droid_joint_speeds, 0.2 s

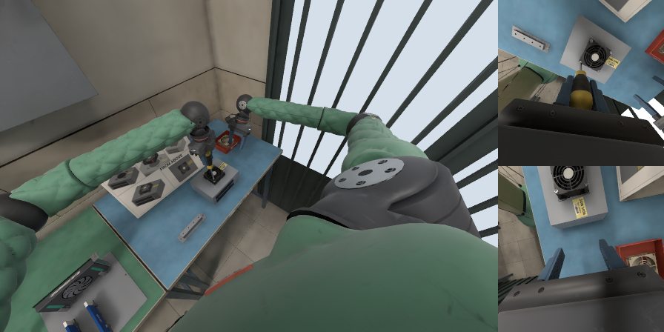R joints 38 64 -46 104 93 -82 -76, 680 -401 164, -11 41 -91, 96 28 1, 66. L joints 71 10 -82 107 73 -100 125, 590 -203 257, 0 0 -100, 50 -86 0, 29. Torso joints 876. Base. Head -38 50. Camera 125 -55 770, 50 -39 -77, -62 -79 0

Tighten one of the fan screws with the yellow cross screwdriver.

[0.00, 0.00, 0.00, 0.00, 0.00, 0.00, 0.00, 0.40, -0.03, 0.00, -0.03, -0.02, -0.04, 0.03, -0.02, 1.00, 0.000, 0.000, 0.000, 0.00, 0.00, 0.00]
